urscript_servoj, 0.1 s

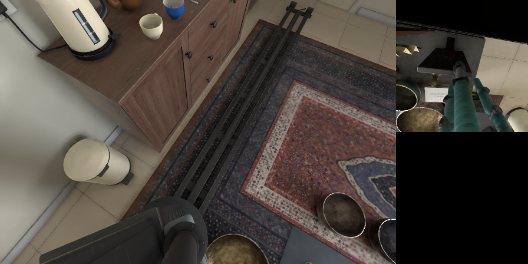R joints 31 6 86 58 -11 42 -47, 548 -360 497, -1 0 -100, -1 -100 0, 50. Torso joints 602. Base. Camera -139 228 1297, -34 14 -93, 37 93 0
servoj([0.5492, 0.1110, 1.5091, 1.0155, -0.1994, 0.7247, -0.8235])
rq_move(156)
set_torso([0.602])
set_base([0.000, 0.000, 0.0000])

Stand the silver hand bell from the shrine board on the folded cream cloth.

servoj([0.5532, 0.1094, 1.5288, 0.9883, -0.1975, 0.7201, -0.8257])
set_base([0.000, 0.000, 0.0001])
